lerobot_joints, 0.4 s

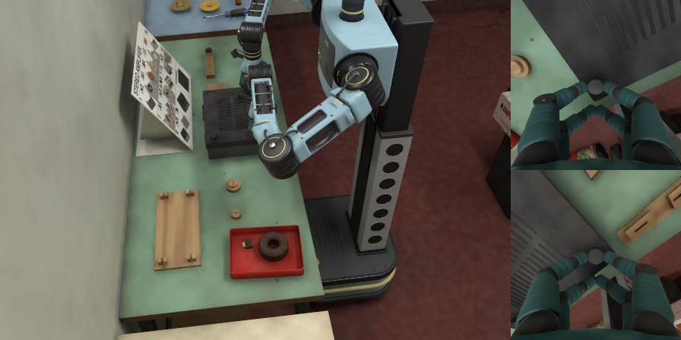R joints 72 66 -88 139 74 -86 -154, 318 -193 918, 0 0 -100, -68 -74 0, 18, tips 19 -17 130, 19 17 130, -19 7 127, -19 -6 127. L joints 65 29 -83 124 69 -98 152, 317 41 918, 0 0 -100, -51 -86 0, 18, tips 19 17 130, 19 -18 130, -19 -6 127, -19 7 127. Torso joints 720. Base. Camera 428 1248 2030, -5 -68 -73, -99 11 -4
{"right_j1.pos": 72.3, "right_j2.pos": 65.8, "right_j3.pos": -88.2, "right_j4.pos": 138.5, "right_j5.pos": 74.3, "right_j6.pos": -85.9, "right_j7.pos": -154.1, "right_grip.pos": 16, "right_thumb_x.pos": 18.6, "right_thumb_y.pos": -17.1, "right_thumb_z.pos": 129.9, "right_index_x.pos": 18.6, "right_index_y.pos": 17.5, "right_index_z.pos": 130.0, "right_middle_x.pos": -18.6, "right_middle_y.pos": 6.6, "right_middle_z.pos": 126.6, "right_ring_x.pos": -18.6, "right_ring_y.pos": -6.2, "right_ring_z.pos": 126.8, "left_j1.pos": 65.4, "left_j2.pos": 29.1, "left_j3.pos": -82.5, "left_j4.pos": 124.5, "left_j5.pos": 69.4, "left_j6.pos": -98.1, "left_j7.pos": 151.6, "left_grip.pos": 16, "left_thumb_x.pos": 18.6, "left_thumb_y.pos": 16.7, "left_thumb_z.pos": 130.5, "left_index_x.pos": 18.6, "left_index_y.pos": -17.8, "left_index_z.pos": 130.3, "left_middle_x.pos": -18.6, "left_middle_y.pos": -6.3, "left_middle_z.pos": 126.9, "left_ring_x.pos": -18.6, "left_ring_y.pos": 6.6, "left_ring_z.pos": 126.7, "t1.pos": 720.2, "forward.pos": 0.0, "left.pos": 0.0, "turn_left.pos": 0.0}

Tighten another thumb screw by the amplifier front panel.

{"right_j1.pos": 72.7, "right_j2.pos": 63.1, "right_j3.pos": -87.4, "right_j4.pos": 134.8, "right_j5.pos": 75.3, "right_j6.pos": -86.2, "right_j7.pos": -102.0, "right_grip.pos": 3, "right_thumb_x.pos": 18.7, "right_thumb_y.pos": -7.2, "right_thumb_z.pos": 126.9, "right_index_x.pos": 18.6, "right_index_y.pos": 2.9, "right_index_z.pos": 124.7, "right_middle_x.pos": -18.6, "right_middle_y.pos": 2.4, "right_middle_z.pos": 124.8, "right_ring_x.pos": -18.6, "right_ring_y.pos": -2.1, "right_ring_z.pos": 125.0, "left_j1.pos": 71.0, "left_j2.pos": 31.5, "left_j3.pos": -86.6, "left_j4.pos": 123.1, "left_j5.pos": 72.6, "left_j6.pos": -93.4, "left_j7.pos": 96.4, "left_grip.pos": 3, "left_thumb_x.pos": 18.6, "left_thumb_y.pos": 6.2, "left_thumb_z.pos": 127.3, "left_index_x.pos": 18.6, "left_index_y.pos": -2.9, "left_index_z.pos": 125.2, "left_middle_x.pos": -18.6, "left_middle_y.pos": -1.9, "left_middle_z.pos": 124.9, "left_ring_x.pos": -18.6, "left_ring_y.pos": 2.2, "left_ring_z.pos": 124.7, "t1.pos": 720.3, "forward.pos": 0.0, "left.pos": 0.1, "turn_left.pos": 0.0}
